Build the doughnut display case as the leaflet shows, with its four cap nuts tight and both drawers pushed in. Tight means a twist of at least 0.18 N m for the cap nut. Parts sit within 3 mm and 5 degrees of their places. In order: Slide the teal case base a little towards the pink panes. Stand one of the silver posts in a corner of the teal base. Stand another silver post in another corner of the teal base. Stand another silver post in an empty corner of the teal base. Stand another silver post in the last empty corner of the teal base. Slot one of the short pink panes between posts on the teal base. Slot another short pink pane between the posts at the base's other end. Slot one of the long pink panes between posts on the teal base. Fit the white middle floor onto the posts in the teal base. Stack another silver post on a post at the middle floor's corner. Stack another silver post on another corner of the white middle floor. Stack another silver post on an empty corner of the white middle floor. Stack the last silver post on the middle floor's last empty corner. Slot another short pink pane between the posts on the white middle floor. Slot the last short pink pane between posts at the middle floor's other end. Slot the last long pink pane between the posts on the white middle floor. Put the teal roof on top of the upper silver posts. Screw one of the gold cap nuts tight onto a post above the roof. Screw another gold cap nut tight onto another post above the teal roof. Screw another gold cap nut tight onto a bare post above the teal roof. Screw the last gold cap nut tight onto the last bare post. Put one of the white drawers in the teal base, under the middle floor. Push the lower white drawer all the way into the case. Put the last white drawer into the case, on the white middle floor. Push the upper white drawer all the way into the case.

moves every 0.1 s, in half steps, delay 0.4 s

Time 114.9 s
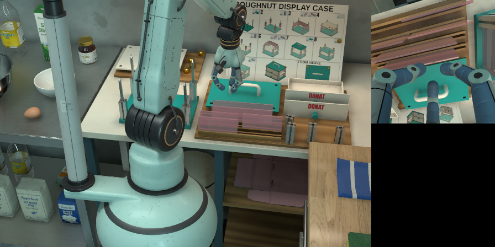C538 R527737599500600501447500585025t500480646i518510646m482510647e486620544

R540508473500534500500
R540508475500536500500
R540508475500536498500
R540508475500536498500
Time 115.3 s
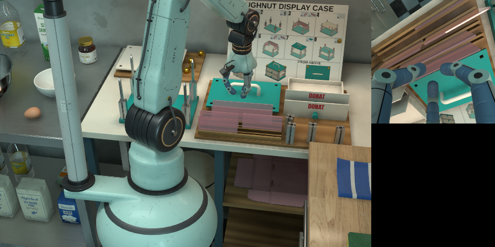C538 R536739593500600500472500596025t500480646i518510646m482510647e489621545

R538510475500536500500
R535514478498534500500
R523530484498522500500
R511544491
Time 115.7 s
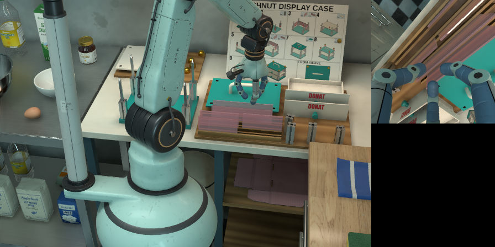C538 R545741587500600500498500600025t500480646i518510646m482510647e494622545

R504542496
R500534498500500498500
R498522500
R500516502
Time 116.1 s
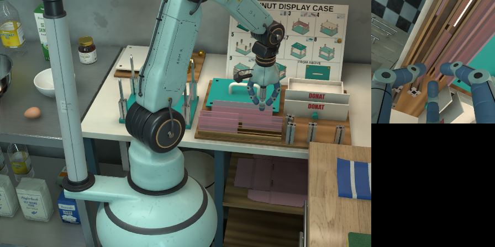C538 R551746583500600500518500598025t500480646i518510646m482510647e499625547

R500518500
R500522500
R502518500
R500512500
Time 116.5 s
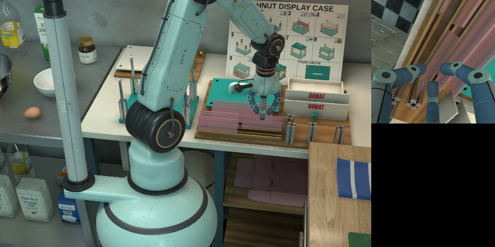C538 R551752583500600499519500598025t500480646i518510646m482510647e502626550

hold
hold
Rt500504500i496498500m505497499
hold
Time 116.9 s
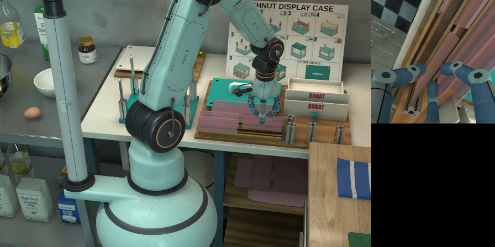C538 R551756583500600499519500598025t500480646i518510646m482510647e504628551

Rt500504500i496498500m505498500
Rt500504500i496498500m504498500
Rt500504500i496498500m504498500
Rt500504500i496498500m504498500
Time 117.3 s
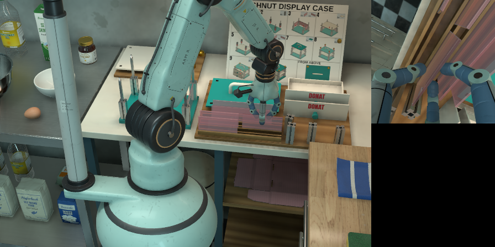C538 R551756583501600500518500598021t500482646i516509646m484509647e504628551

Rt500504500i496497500m504498500
Rt500505500i496497500m504497500
Rt500499500i496497500m500499500
Ri495497499
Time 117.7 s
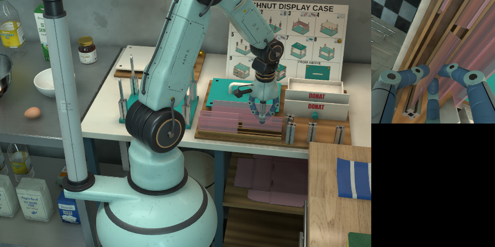C538 R551756583501600500518500598010t500487646i512507647m489506647e504628551

Rt500502499m502499499
Rt500513495i488493492m514492492
Rt500522488i478486482m525486482
Rt500527482i471482472m530482473
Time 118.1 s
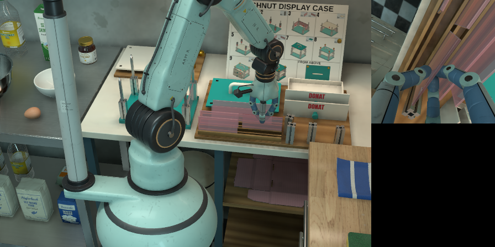C538 R551756583501600500518500598006t500487647i508505647m491506647e504628551

hold
R502498500i472482474m529482474
R502482500
R500462500
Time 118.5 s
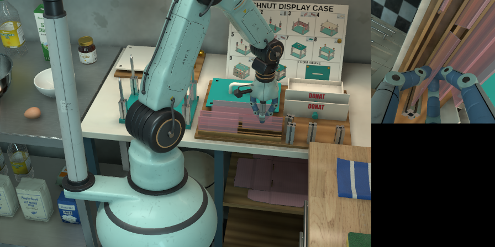C538 R551756583501600499518500598000t500490646i505504646m494504646e504628551

R498440500
R498422500
R496418502
R490424505500498502500
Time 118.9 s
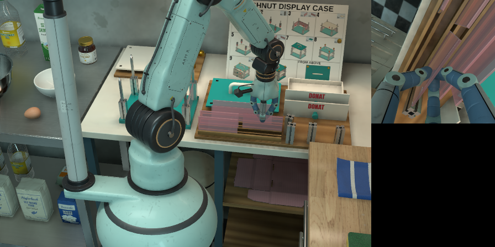C538 R552754583501600499518500598000t500491646i505504645m495504645e502626550

R481436511500488502500
R471446516500478500500
R459458521500472500500
R451464523500468500500
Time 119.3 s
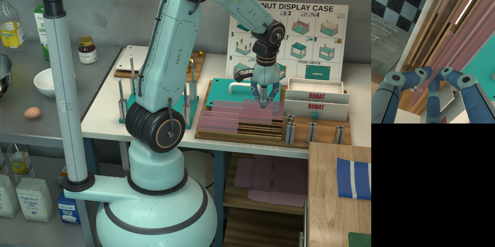C538 R551738583501600500518500598000t500491646i505504645m495504645e493621543

R450468525500468502500
R448470526500468502500
R448470526500466502500
R446470526500466500500
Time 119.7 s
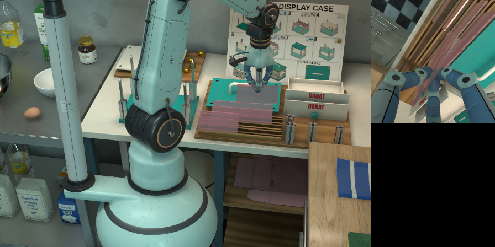C538 R543727587501600500501500600000t500491646i505504645m495504645e485618538

R448468526500468500500
R448468526500468502500
R448468526500466502500
R448468526500466502500
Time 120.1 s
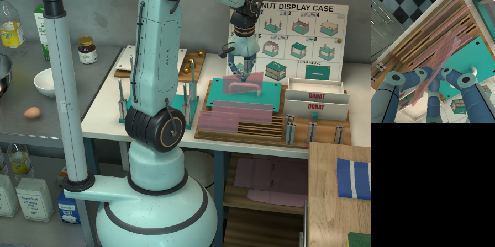C538 R532720592500600500477500597000t500491646i505504645m495504645e479617535

R446472526500466502500
R446478526500468502500
R442482526500468502500
R440486526500466500500
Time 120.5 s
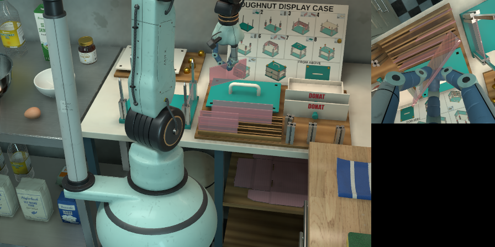C538 R521713598501600500453500588000t500491646i505504645m495504645e476616531

R436492526500466500500
R436498526500468502500
R433502524500468502500
R433502524500468502500
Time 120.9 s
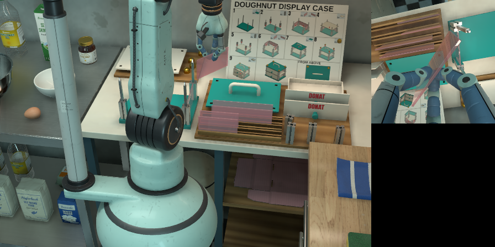C538 R508709603500600500433500574000t500491646i505504645m495504645e474616529

R434500526500466502500
R436498526500466502500
R436498526502468502500
R433502524502468502500
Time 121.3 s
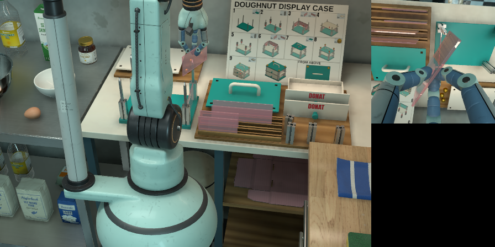C538 R494708609501600500417501556000t500491646i505504645m495504645e474616530

R433508524500470502500
R433516522500474500500
R431526521500484500500
R431536517500494502500
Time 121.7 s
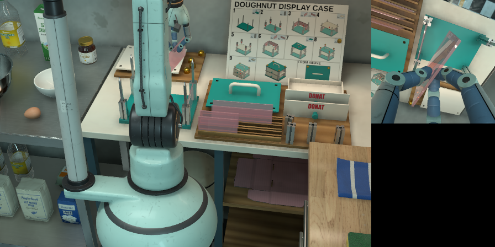C538 R480708615500600500406500534000t500491646i505504645m495504645e474616533

R431544513
R431548513
R435550510
R441552510
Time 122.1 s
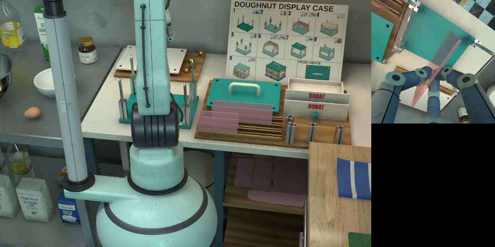C538 R465712619501600500402501518000t500491646i505504645m495504645e472618540

R454554507
R472554504
R486544503
R492532503
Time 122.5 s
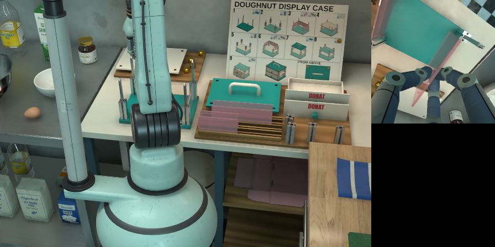C538 R451723622500600499402501518000t500491646i505504645m495504645e468620548

R496516500
hold
hold
hold
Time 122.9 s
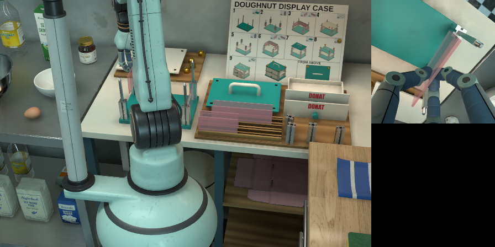C538 R445734623500600499402500518000t500491646i505504645m495504645e466623554

R494502502500498500500
R486504505
R478506507500500498500
R474508508502500496500
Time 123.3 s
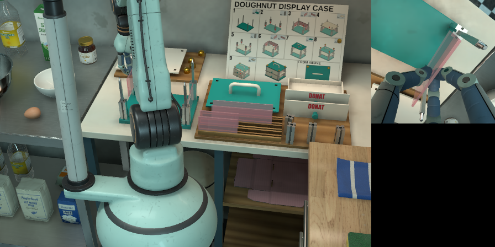C538 R445735623500600500402500518000t500491646i505504645m495504645e466623554

R480508505
R488504503
R494502502500500500500
hold
